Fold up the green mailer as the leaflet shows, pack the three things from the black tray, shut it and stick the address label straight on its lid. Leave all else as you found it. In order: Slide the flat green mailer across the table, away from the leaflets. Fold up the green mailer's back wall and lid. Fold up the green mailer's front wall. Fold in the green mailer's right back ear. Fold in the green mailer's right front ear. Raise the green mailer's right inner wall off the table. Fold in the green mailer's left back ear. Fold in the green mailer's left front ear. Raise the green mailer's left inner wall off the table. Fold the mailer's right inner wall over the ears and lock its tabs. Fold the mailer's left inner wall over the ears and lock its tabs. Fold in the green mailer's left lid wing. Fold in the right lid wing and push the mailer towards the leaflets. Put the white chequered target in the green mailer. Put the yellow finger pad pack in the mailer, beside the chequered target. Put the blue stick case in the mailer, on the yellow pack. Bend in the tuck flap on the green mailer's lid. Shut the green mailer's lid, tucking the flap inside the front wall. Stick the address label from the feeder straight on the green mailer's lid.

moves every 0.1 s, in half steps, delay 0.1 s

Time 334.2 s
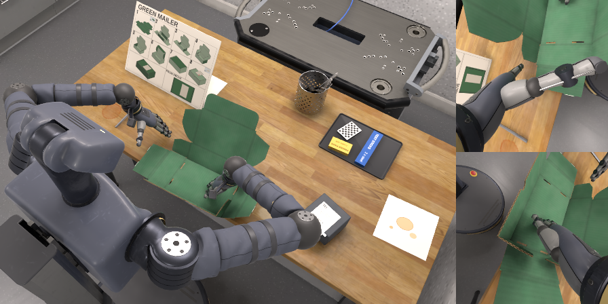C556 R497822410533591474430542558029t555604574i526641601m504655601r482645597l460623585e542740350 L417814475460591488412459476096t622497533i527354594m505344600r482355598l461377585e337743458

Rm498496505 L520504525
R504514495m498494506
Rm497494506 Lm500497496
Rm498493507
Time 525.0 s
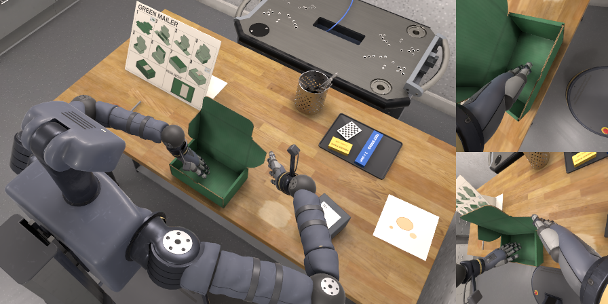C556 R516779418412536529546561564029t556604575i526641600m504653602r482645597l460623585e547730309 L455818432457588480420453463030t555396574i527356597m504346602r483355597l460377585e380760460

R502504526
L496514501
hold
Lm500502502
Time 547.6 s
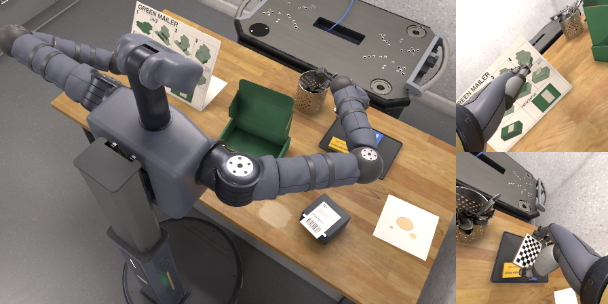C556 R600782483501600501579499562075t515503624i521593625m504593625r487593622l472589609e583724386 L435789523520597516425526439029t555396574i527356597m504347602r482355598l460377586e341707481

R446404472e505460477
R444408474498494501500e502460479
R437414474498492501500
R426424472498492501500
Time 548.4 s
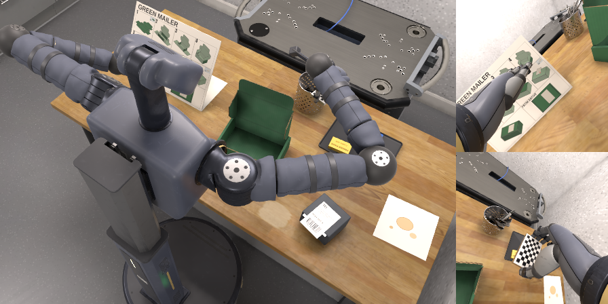C556 R571747470501600500572499569075t515503624i521593625m504593625r487593622l472589609e584710378 L435789522520597516425526439029t555396574i527356597m504347602r482355598l460377586e341707481

R394472475498486501500e496476522
R392482477500486503500e492476533
R392496479500486503500e490480541
R391506482500486500500
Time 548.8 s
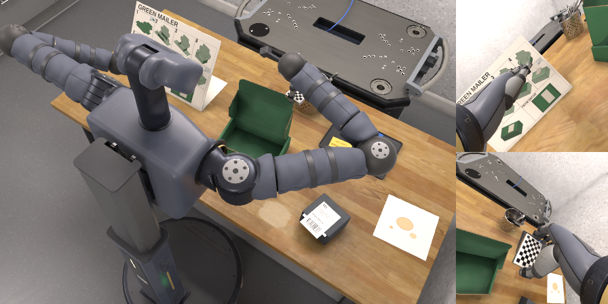C556 R549741465500600500565500576075t515503624i521593625m504593625r487593622l472589609e583705383 L435789522520597516425526439029t555396574i527356597m504347602r482355598l460377586e341707481

R395518484500486500500
R402530487498486501500
R414546493498488501500
R430562499498490501500
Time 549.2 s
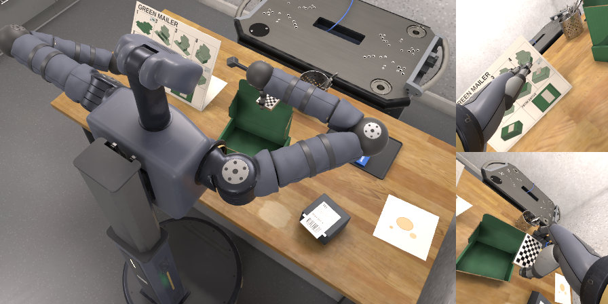C556 R526745461500600500557499582075t515503624i521593625m504593625r487593622l472589609e580703396 L435789523520597516425526439029t555396574i527356597m504347602r482355598l460377586e341707481

R446578504500492500500
R460592509500492500500e482548547
R467600512501494502500e484554539 L502500499
R471604514501494502500e483562532
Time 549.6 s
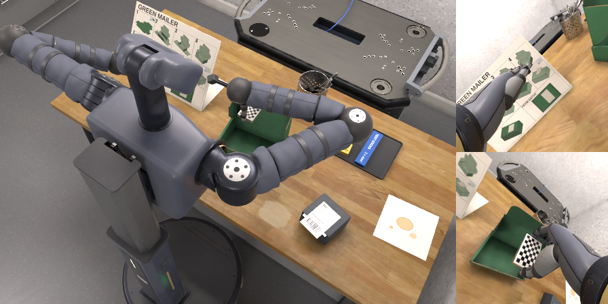C556 R514762462501600500551500586075t515503624i521593625m504593625r487593622l472589609e575711409 L435789523520597516425526439029t555396574i527356597m504347602r482355598l460377586e341707481

R473606514500494500500e479570530
R473606514500494500500e477568526
R473606514500494500500e475568523
R475598513e477562519
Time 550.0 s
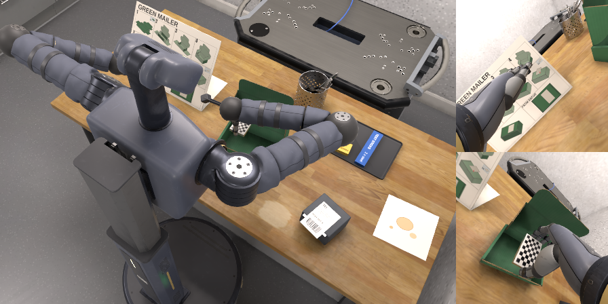C556 R507785465500600500547500588075t515503624i521593625m504593625r487593622l472589609e571726416 L435789522520597516425526439029t555396574i527356597m504347602r482355598l460377586e341707481

R486560508501498502500e484538509
R497520502e496510501
hold
hold
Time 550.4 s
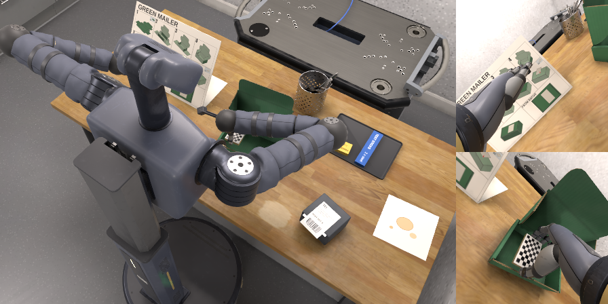C556 R504799467500600500545500589075t515503624i521593625m504593625r487593622l472589609e568734419 L435789523520597516425526439029t555396574i527356597m504347602r482355598l460377586e341707481

R500498500
hold
R504514509
R515542524
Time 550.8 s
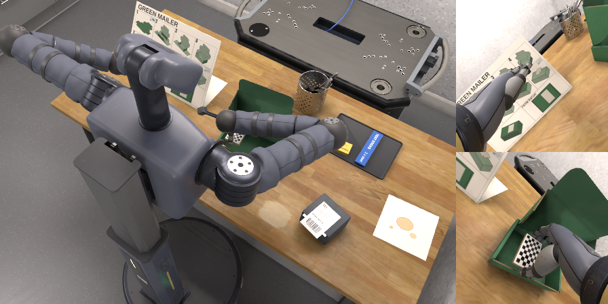C556 R504799467499600500545500589075t515503624i521593625m504593625r487593622l472589609e568734418 L435789522520597516425526439029t555396574i527356597m504347602r482355598l460377586e341707481

R519564530
R517572527e490530500
R510572517e487530502
R505568511e486534501
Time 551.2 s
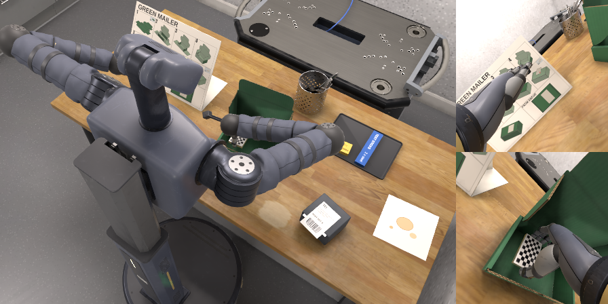C556 R507814473500600500545501589075t515503624i521593625m504593625r487593622l472589609e567740418 L435789522520597516425526439029t555396574i527356597m504347602r482355598l460377586e341707481

R504558505e486532498
R500548500
R500532500502500499500t499518500r501498500
R499514498
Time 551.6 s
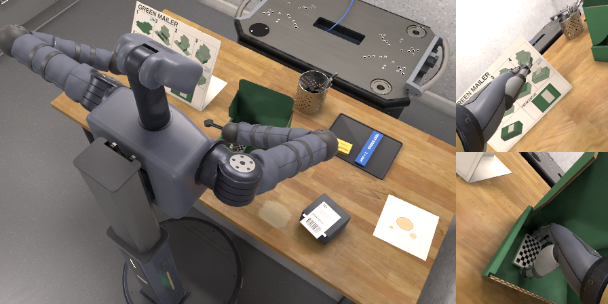C556 R508826474500600500545500589075t515503624i521593625m504593625r487593622l472589609e564746417 L435789522520597516425526439029t555396574i527356597m504347602r482355598l460377586e341707481

hold
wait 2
Rt500509500i500495500m500497500r500499500
Rt501500500i500499500m500499500r500499500
Rt500498500i500501500m500502500r500502500l500502500
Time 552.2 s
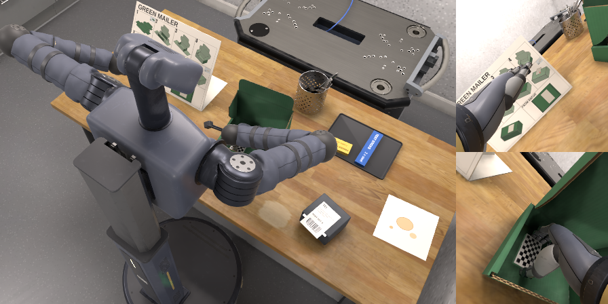C556 R508826474500600500545500589076t515502624i521593625m504593625r488594622l472589609e563747417 L435789522520597516425526439029t555396574i527356597m504347602r482355598l460377586e341707481

Rt500498500i500503500m500503500r500503500
Rt500497500i500504500m500504500r500505500l500504499
Rt500495500i500505500m500506500r500504500l500507497
Ri500503500m500505500l500508497
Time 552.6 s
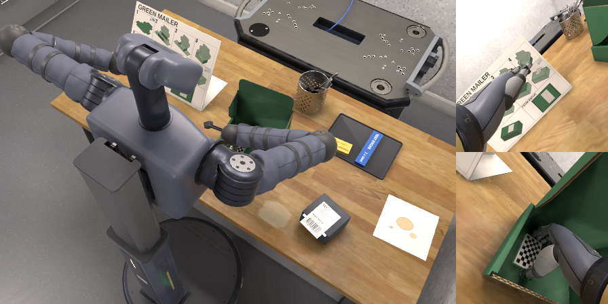C556 R508826474500600500545500589084t515499624i521597625m504597625r488598622l472592608e563747417 L435789522520597516425526439029t555396574i527356597m504347602r482355598l460377586e341707481

Rm500504500l500506497
Rt500499500m500501500
Rm500499500
Rl500502499
hold
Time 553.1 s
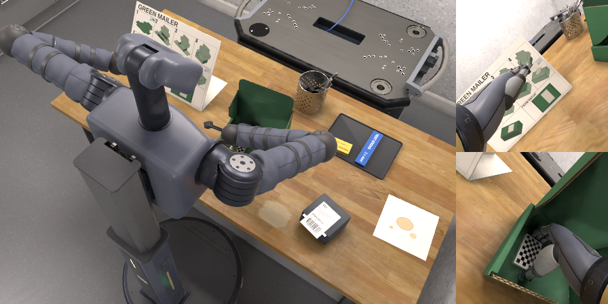C556 R508826474500600500545500589090t515495624i521599625m504600625r488599622l473597606e563748417 L435789522520597516425526439029t555396574i527356597m504347602r482355598l460377586e341707481

R500494500
R500484500
R500458500m500499500
R500422500e516454506
R495402489e520440508
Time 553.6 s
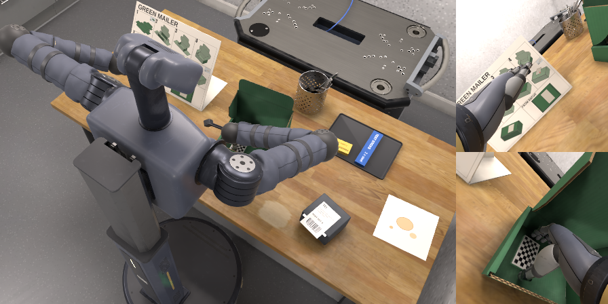C556 R508822474500600500545500589090t515495624i521599625m504600625r488599622l473597606e564746417 L435789522520597516425526439029t555396574i527356597m504347602r482355598l460377586e341707481

R484400467
R475414449
R470434438
R484434450e507470503
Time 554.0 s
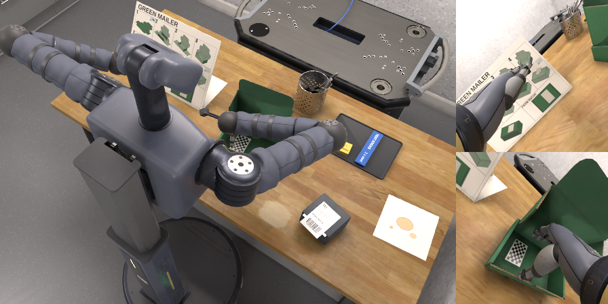C556 R505802468500600501545499589090t515495624i521599625m504599625r488599622l473597606e568735418 L435789522520597516425526439029t555396574i527356597m504347602r482355598l460377586e341707481

R511416477e520444490
R533402498e530430473
R541396505e530428463
R542396504e528428460
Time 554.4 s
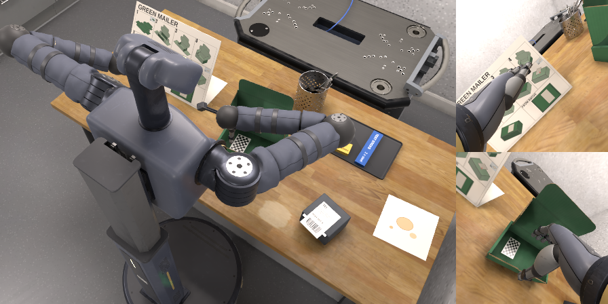C556 R506784462500600501545499589090t515495624i521599625m504599625r488599622l473597606e572725415 L435789522520597516425526439029t555396574i527356597m504347602r482355598l460377586e341707481

R541396502e526430454
R540398504e522438452
R543400506e517440448
R551412505498502501500
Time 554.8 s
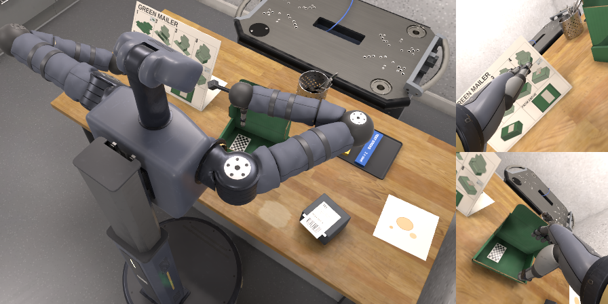C556 R515761463500600501545499589090t515495624i521599625m504599625r488599622l473597606e577710405 L435789522520597516425526439029t555396574i527356597m504347602r482355598l460377586e341707482

R562420507
R577438508
R590456509
R599472510
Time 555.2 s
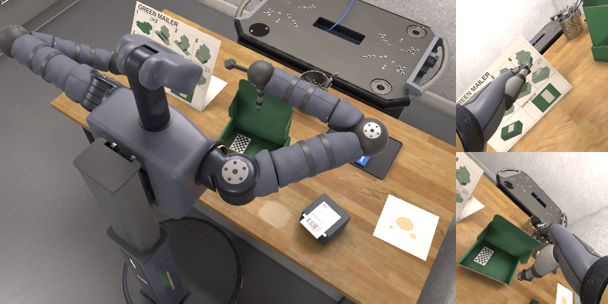C556 R528744464500600500546500589090t515495624i521599625m504599625r488599622l473597606e581703392 L435789522520597516425526439029t555396574i527356597m504347602r482355598l460377586e341707481

R604484511502502499500
R606498510e506510444
R606512510
R604522511500502500500
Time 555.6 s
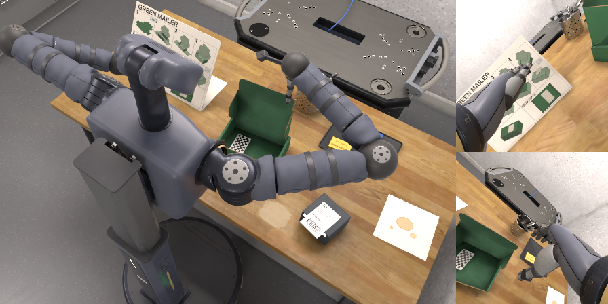C556 R551740467500600500547500588090t515495624i521599625m504599625r488599622l473597606e584705378 L435789522520597516425526439029t555396574i527356597m504347602r482355598l460377586e341707481

R603536510
R597546509
R587556509
R575568508502502499500
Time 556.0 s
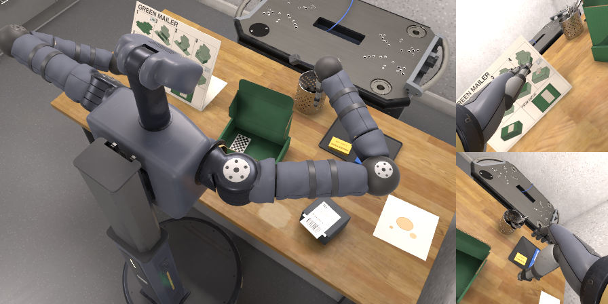C556 R573747469499600499547501588090t515495624i521599625m504599625r488599622l473597606e584711370 L435789522520597516425526439029t555396574i527356597m504347602r482355598l460377586e341707481

R563580506
R553590506e500524497
R545598505
R538602505
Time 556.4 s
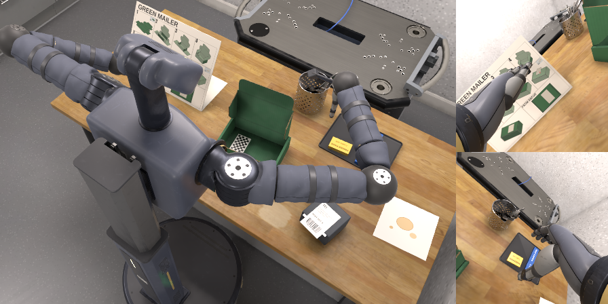C556 R588764471500600500548501588090t515495624i521599625m504599625r488599622l473597606e584717369 L435789522520597516425526439029t555396574i527356597m504347602r482355598l460377586e341707481

R535604504
R535604504
R535606504
R535606504e495534521
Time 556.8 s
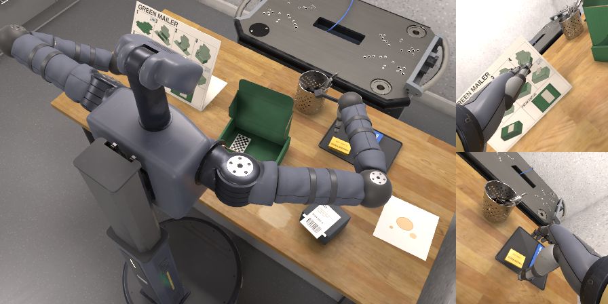C556 R596787471500600500548500588090t515495624i521599625m504599625r488599622l473597606e584725370 L435789522520597516425526439029t555396574i527356597m504347602r482355598l460377586e341707481

R535604504502502499500
R527580503
R513538501
hold
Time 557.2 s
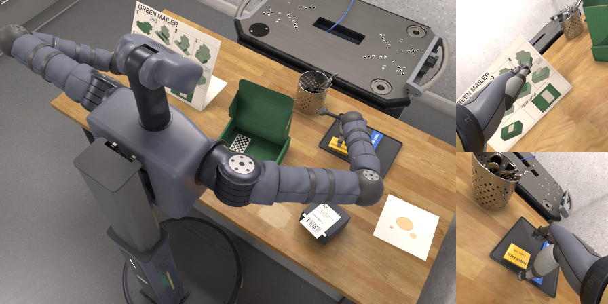C556 R604808472500600500549500587090t515495624i521599625m504599625r488599622l473597606e583733375 L435789522520597516425526439029t555396574i527356597m504347602r482355598l460377586e341707481

R497498500
hold
hold
R501526502t500509500i500491500m500491500r500492500l500495502
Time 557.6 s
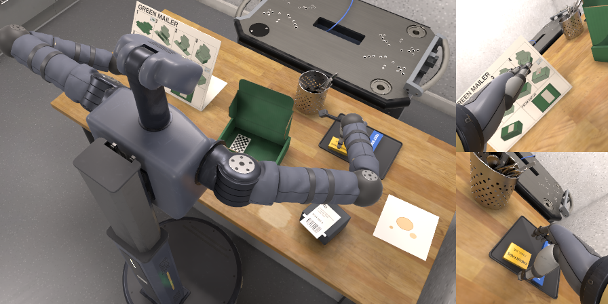C556 R604809472500600500549500587090t515495624i521599625m504599625r488599622l473597606e583733376 L435789522520597516425526439029t555396574i527356597m504347602r482355598l460377586e341707481

R500550500t500513500i500487500m500488500r500488500
R497558500t500502500i500499500m500499500r500494500l499497501
R498552501t500508500i500497500m500498500r500495500l499497501
R500546500t500502500
